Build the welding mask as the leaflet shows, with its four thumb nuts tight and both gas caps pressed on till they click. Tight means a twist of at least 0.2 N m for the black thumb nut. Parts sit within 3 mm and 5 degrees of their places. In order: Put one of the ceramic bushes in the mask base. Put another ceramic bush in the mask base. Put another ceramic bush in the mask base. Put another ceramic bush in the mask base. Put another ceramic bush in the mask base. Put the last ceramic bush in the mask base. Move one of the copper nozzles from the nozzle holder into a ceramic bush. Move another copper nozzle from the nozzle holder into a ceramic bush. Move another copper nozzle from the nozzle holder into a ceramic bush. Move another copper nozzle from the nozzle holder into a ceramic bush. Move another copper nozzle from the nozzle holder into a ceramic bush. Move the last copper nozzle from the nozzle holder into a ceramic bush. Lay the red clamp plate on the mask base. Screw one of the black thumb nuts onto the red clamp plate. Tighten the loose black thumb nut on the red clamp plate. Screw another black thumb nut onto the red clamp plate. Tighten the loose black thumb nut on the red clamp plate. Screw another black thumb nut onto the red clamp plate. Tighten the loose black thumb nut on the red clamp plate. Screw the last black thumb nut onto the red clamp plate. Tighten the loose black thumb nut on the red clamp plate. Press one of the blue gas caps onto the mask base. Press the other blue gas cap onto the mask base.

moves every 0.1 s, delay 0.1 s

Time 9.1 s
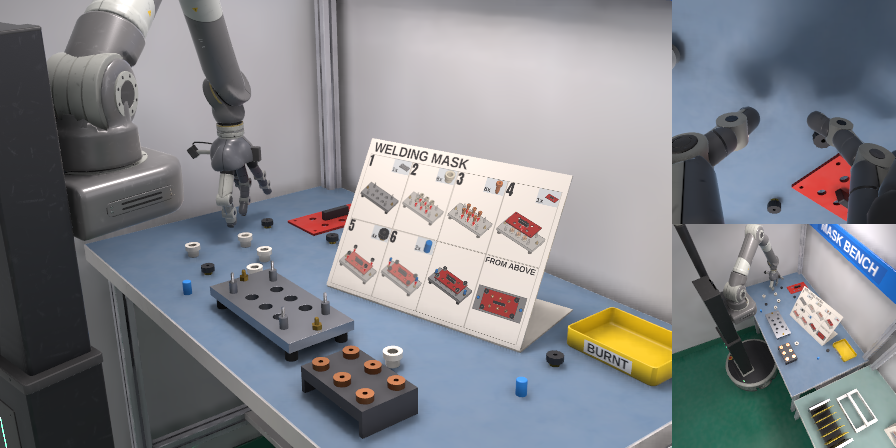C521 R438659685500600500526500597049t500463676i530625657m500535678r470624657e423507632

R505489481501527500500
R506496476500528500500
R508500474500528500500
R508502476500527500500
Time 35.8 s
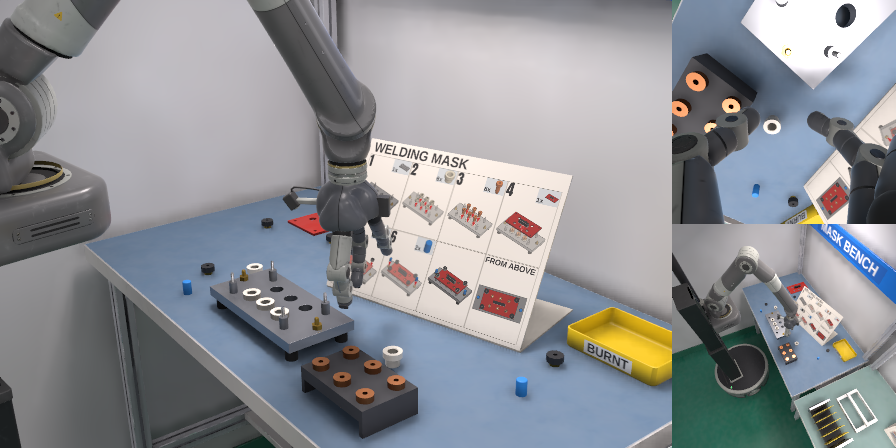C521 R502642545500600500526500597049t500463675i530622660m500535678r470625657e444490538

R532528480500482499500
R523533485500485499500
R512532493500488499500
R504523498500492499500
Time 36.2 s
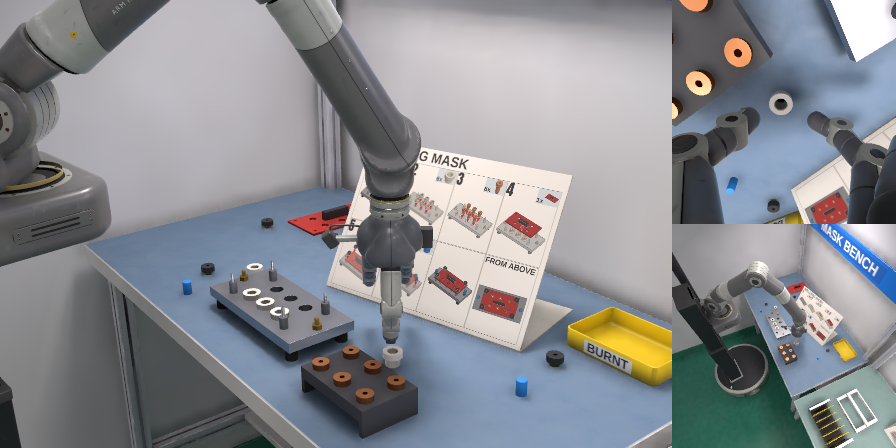C521 R515654537499600500501500600049t500463675i530622660m500535678r470625657e456503531

R500510500
hold
hold
hold
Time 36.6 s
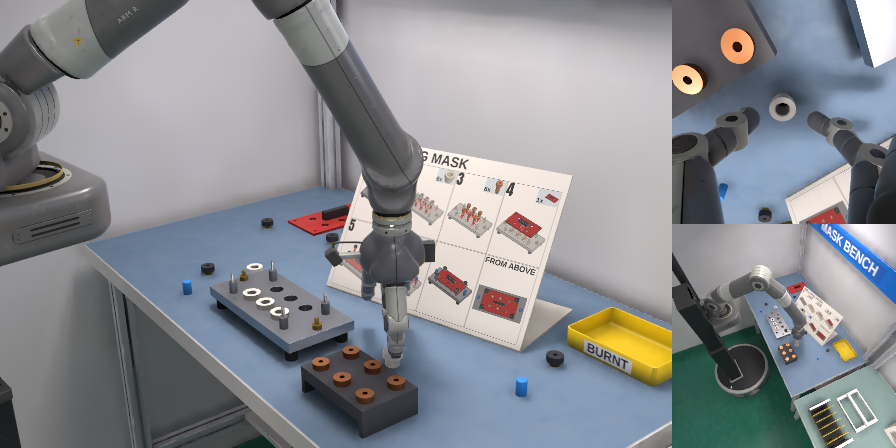C521 R515658537500600500496500600049t500463675i530622660m500535678r470625657e460508529

hold
R499500501
hold
hold
hold
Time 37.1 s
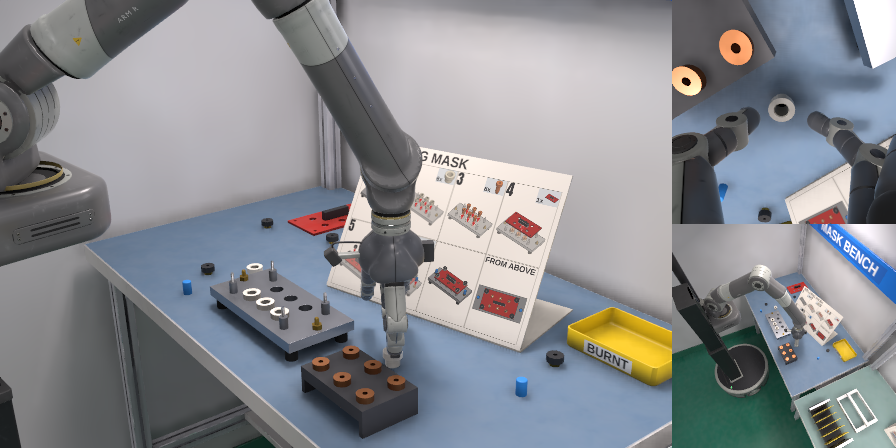C521 R515659538500600500496500600049t500463675i530622660m500535678r470625657e460508530

R500509499t500504500i500503497m500495500
R500517499
R500517499t500504500
R501510500t500504500m500495500
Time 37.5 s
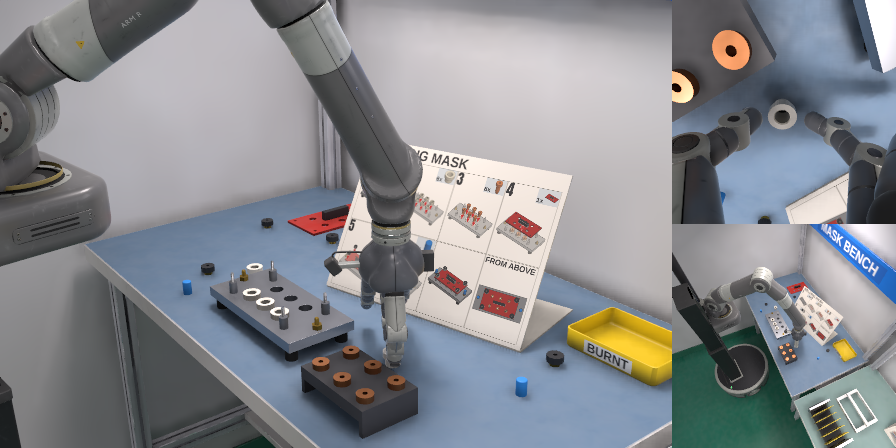C521 R515663537500600500496500600042t500466675i530621660m500531678r470625657e461510530

R500504500t500504500m500495500
R500501500t500504500
Rt500504500m500495500
Rt500504500m500495500
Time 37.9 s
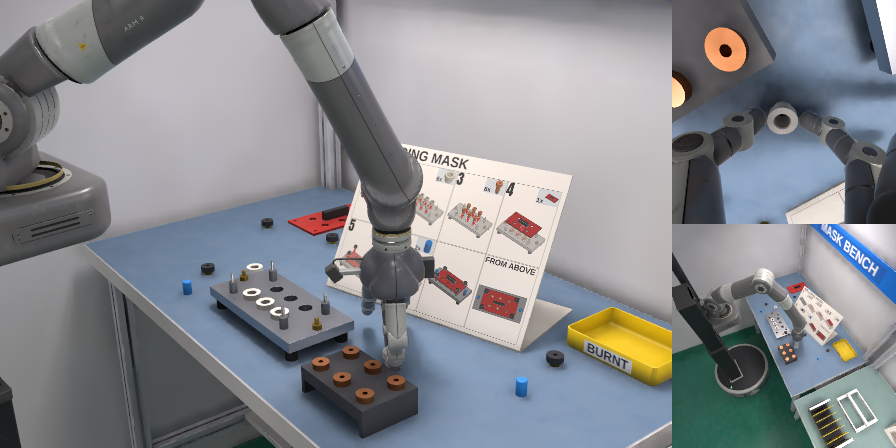C521 R515665537500600500496500600033t500470675i530621660m500526678r470625657e463512530

Rt500504500
Rt500499500m500499500
R500497500t500504499i500502498m500492497r500498502
R500486500500499500500t500509497i500498501m500484494r500493506
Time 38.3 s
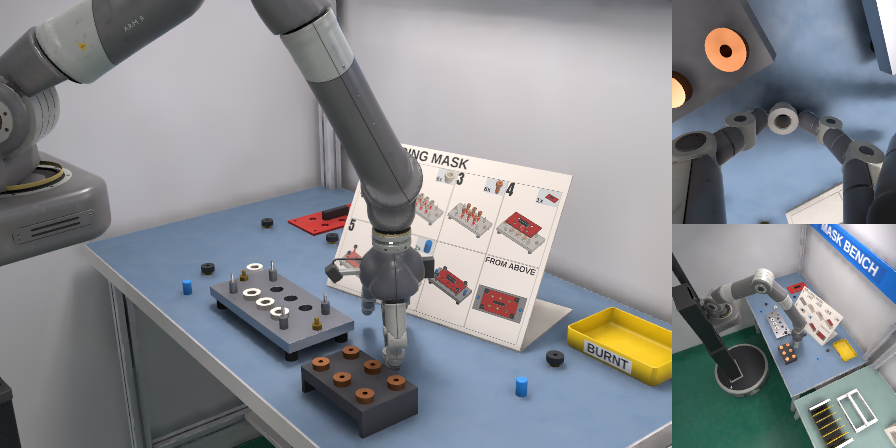C521 R515665537500600500496500600030t500471676i530621660m500524678r470625657e463512530

R499471501500497500500t500513496i500495504m500480492
R495459505500496500500t500513496i500493505m500482493r500492506
R489455512500494500500t500513496i500495504m500482494r500492506
R480461522500493500500i500497502r500492506
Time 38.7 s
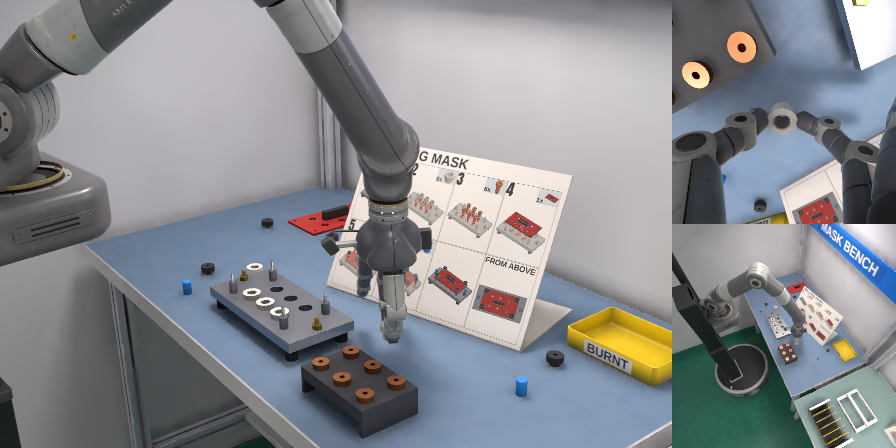C521 R513651539501600500491500600026t500472675i530611668m500522677r470616664e457504529

R472472531500493501500i500499500r500492505
R467483537500494501500r500492505
R465491540500494501500i500501499m500481493r500492505
R465496540500493501500r500492505
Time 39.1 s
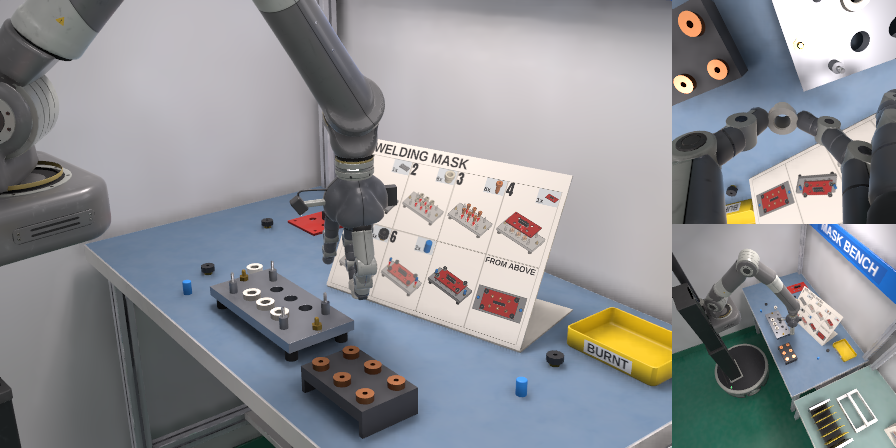C521 R500640552501600501481500598026t500473675i530603673m500522678r470607670e445492534

R465499540501493501500r500492504
R465502540501494501500
R465505539500494501500
R467513537500493500500r500496502
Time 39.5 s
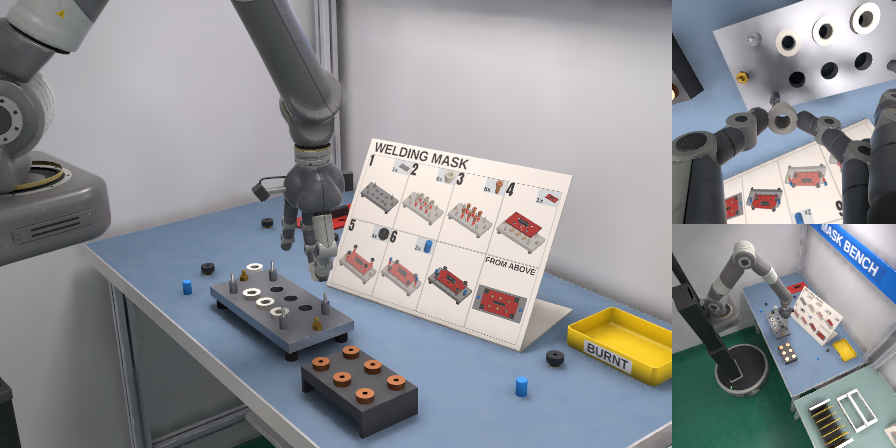C521 R484640569500600501471499596026t500473675i530603673m500522677r470598675e439487543

R471523532501493500500
R482528520501495501500
R492526508501497501500
R498516502501498500500
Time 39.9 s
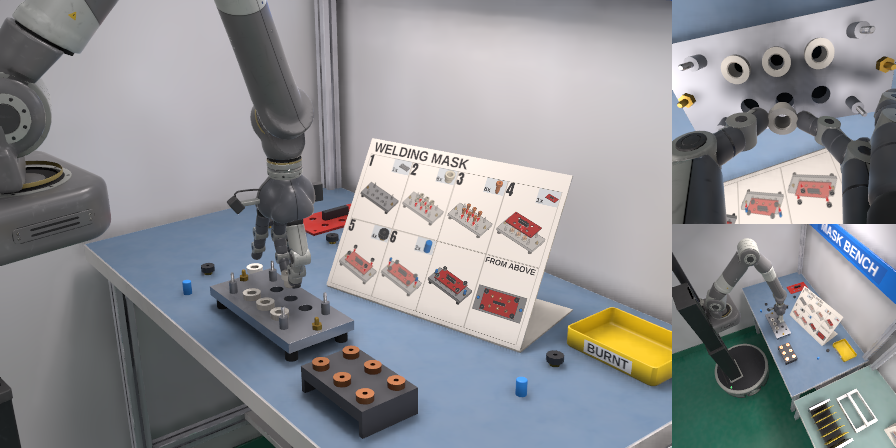C521 R473650580499600501463499593026t500473675i530603673m500522677r470595677e440490553

hold
hold
hold
R500503500
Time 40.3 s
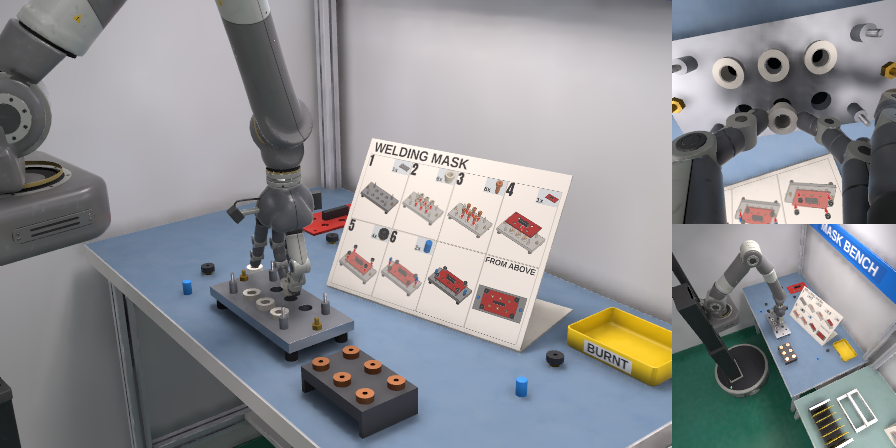C521 R472653580500600502462498592026t500473675i530603673m500522677r470594677e443493555

R500506501499500500500
R500507501
R500507500
R500507499
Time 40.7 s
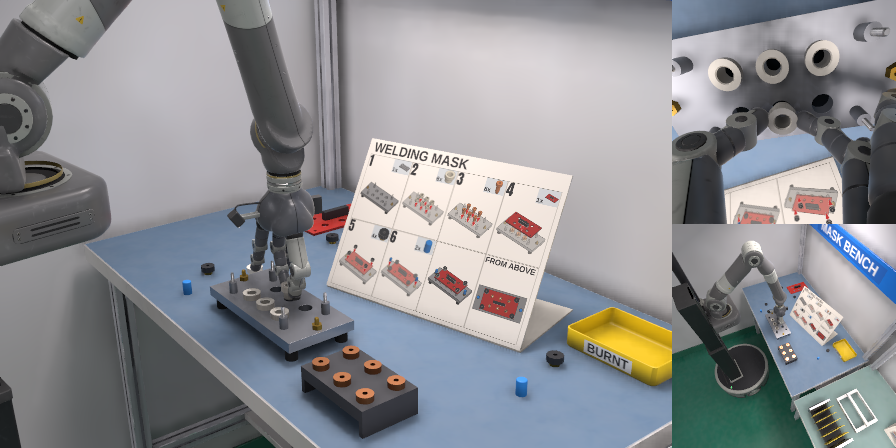C521 R472656581499600501462499593026t500473675i530603673m500522677r470594677e444494557

R500505500
R500503501
hold
hold
